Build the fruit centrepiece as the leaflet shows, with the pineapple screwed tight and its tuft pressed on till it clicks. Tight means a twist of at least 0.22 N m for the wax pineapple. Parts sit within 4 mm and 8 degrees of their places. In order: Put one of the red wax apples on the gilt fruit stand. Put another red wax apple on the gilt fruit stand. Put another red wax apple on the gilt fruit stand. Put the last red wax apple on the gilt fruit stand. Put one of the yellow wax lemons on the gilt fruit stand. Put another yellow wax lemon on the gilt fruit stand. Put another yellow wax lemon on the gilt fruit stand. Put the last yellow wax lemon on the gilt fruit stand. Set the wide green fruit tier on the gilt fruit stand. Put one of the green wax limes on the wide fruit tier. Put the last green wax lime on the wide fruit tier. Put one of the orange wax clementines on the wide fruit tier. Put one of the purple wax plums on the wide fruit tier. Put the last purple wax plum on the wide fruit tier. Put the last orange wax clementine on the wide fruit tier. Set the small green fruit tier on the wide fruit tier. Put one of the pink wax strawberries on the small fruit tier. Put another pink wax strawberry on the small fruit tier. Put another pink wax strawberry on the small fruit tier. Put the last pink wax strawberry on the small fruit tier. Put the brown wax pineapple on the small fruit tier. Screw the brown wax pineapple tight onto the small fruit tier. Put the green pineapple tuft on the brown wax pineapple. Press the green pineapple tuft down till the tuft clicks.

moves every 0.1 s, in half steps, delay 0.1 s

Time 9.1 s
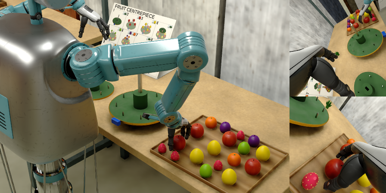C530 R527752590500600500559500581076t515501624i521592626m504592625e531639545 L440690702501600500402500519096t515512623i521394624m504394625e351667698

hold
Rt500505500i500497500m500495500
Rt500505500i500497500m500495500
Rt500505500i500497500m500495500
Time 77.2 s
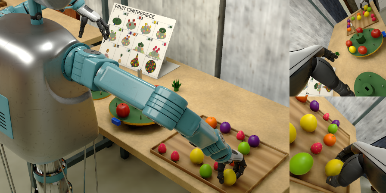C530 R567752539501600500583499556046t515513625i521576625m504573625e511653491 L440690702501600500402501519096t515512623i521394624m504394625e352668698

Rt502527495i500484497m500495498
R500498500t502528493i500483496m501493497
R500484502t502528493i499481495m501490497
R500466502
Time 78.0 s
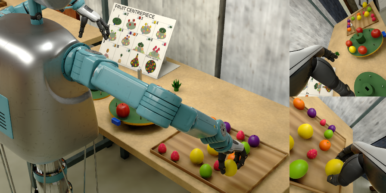C530 R567740540501600500583499555042t515517624i521574625m504573625e507649487 L440690702501600500402501519096t515512623i521394624m504394625e352668698

R469440544500502500500
R458460559500504500500
R451482571
R446494574500502502500
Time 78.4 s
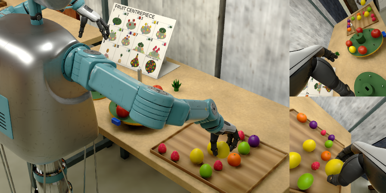C530 R560729550501600500585499553042t515517624i521574625m504573625e502647483 L440690702501600501402501519096t515512623i521394624m504394625e352668698

R444500576500502502500
R444500576500504500500
R444500578
R442500578500502500500
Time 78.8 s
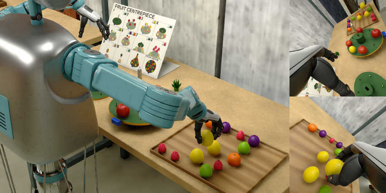C530 R547729568501600500586500551042t515517624i521574625m504573625e510651490 L440690702501600500402500519096t515512623i521394624m504394625e352668698

R442498578500502500500
R442496578500504502500
R442498576e549518574
R442498576500502500500e548518582
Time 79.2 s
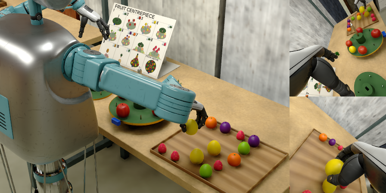C530 R537729582500600500587500549042t515517624i521574625m504573625e517654499 L440690702501600501402500519096t515512623i521394624m504394625e352668698

R442496576e544520589
R440496574500502500500e539522595
R437496570500504500500
R433496565500504500500
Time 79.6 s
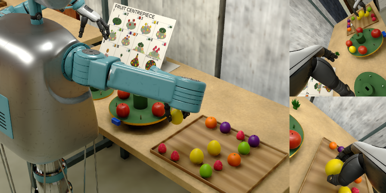C530 R524728598501600500588500548041t515517624i521574625m504573625e527658517 L440690702501600501402500519096t515512623i521394624m504394625e352668698

R427494559
R424492555500502500500t503528493m500491498
R420490548500504500500e498522606
R421488544e490518606
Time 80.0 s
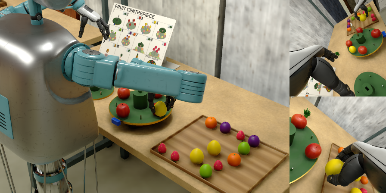C530 R507726612501600500589499545041t515517624i521574625m504573625e531665545 L440690702501600501402500519096t515512623i521394624m504394625e352668698

R419488544500502500500e482520605
R419490544e474526606
R418490546500502502500e466512610
R420492546500504502500e461484615
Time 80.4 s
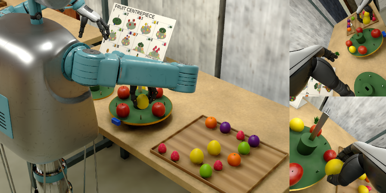C530 R490724622500600500590500544041t515517624i521574625m504573625e526669568 L440691702500600500402500519096t515512623i521394624m504394625e352668698

R422490550500504500500e453460617
R426492555e444450612
R433496561500502500500e439460596
R443504568500504500500e440486576
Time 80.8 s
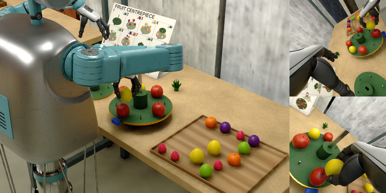C530 R474723633501600500591499542041t515517624i521574625m504573625e515661591 L440690702501600501402500519096t515512623i521394624m504394625e352668698

R453512571e444506558
R463524567500502502500e451516544
R478538551e464522527
R492548529e477526512
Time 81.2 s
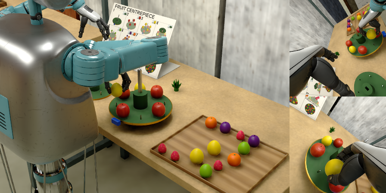C530 R466728647500600499592500540041t515517624i521574625m504573625e504663601 L440690702501600500402500519096t515512623i521394624m504394625e352668698

R499544512
R500534504
R500520500
R500508500
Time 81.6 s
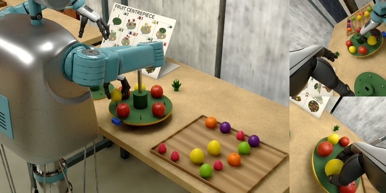C530 R466735649500600500592500540041t515517624i521574625m504573625e503667602 L440690702501600501402501519096t515512623i521394624m504394625e352668698

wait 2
R500500498
R500502496
R500506496
R498508498
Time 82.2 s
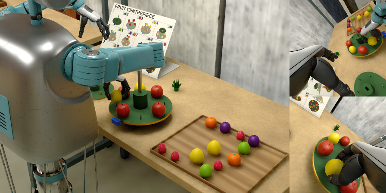C530 R466735648500600500592500540041t515517624i521574625m504573625e503668601 L440690702501600500402501519096t515512623i521394624m504394625e352668698

R498512500
R498514502
R500514502
R498514502
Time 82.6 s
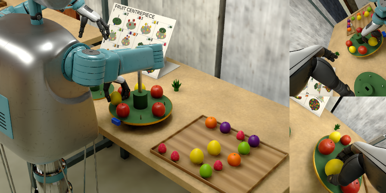C530 R466738648500600500592500540041t515517624i521574625m504573625e502669601 L440690702501600500402501519096t515512623i521394624m504394625e352668698

R500514500
R500512500
R500508500
hold
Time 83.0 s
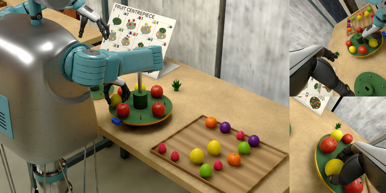C530 R466741648500600500592500540041t515517624i521574625m504573625e502671601 L440690702501600500402501519096t515512623i521394624m504394625e352668698

hold
Rt502521496i500486497m501493498
Rt500507499i500495499m500498499
Rt500499500i500501500m500501500
Rt500499500m500501500
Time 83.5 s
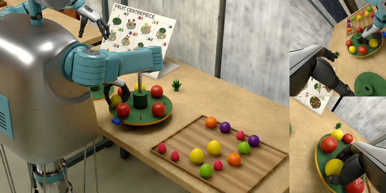C530 R466741648500600500592500540042t515517625i521574625m504573625e502671601 L440690702501600500402501519096t515512623i521394624m504394625e352668698

Rt500498500i500502500m500502500
Rt500498500i500502500m500502500
Rt500495500i500506500m500507500
Rt500491500i500510500m500511500
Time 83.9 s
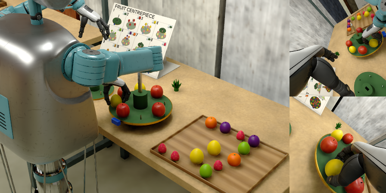C530 R466741648500600500592500540049t515513625i521578625m504577625e502671601 L440690702501600500402501519096t515512623i521394624m504394625e352668698

Rt500493500
Ri500505500
Rt500499500
hold
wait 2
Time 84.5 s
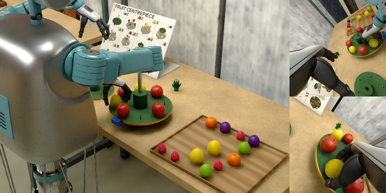C530 R466741648500600500592500540065t515506625i521586626m504586625e502671601 L440690702501600500402501519096t515512623i521394624m504394625e352668698

R500480500
R500460500
R502444498e510464503
R509438491500496500500
